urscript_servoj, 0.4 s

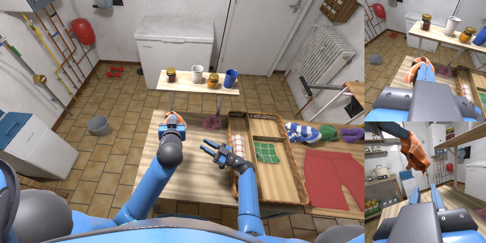R joints 9 -5 82 100 -75 -106, 479 -64 217, 43 90 10, 90 -44 2, 29. L joints -36 -6 137 -38 -76 31, 491 82 387, 90 9 -42, 10 -99 0, 3. Torso joints 801. Base. Head 6 54. Camera 103 7 917, 58 6 -81, 10 -99 0
servoj([0.1570, -0.0873, 1.4339, 1.7412, -1.3119, -1.8562]) # right
rq_move(176) # right
servoj([-0.6300, -0.1133, 2.3995, -0.6706, -1.3340, 0.5465]) # left
rq_move(248) # left
set_torso([0.801])
set_base([0.000, 0.000, 0.0000])
set_head([0.1003, 0.9460])

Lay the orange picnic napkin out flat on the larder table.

servoj([-0.0308, -0.0349, 1.2631, 2.0760, -1.2243, -2.1138]) # right
servoj([-0.7206, -0.0341, 2.3474, -0.8958, -1.5232, 0.6932]) # left
rq_move(246) # left
set_base([0.000, 0.000, 0.0002])
